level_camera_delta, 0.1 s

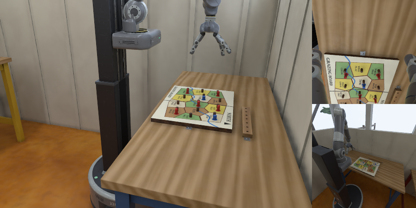R 312 302 1520, 0 100 0, 97 0 -25, 152, tips 0 -93 176, 30 125 157, 0 90 178, -30 124 157. Base. Camera 517, 0 39 92, 100 -1 0

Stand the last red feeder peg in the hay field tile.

done
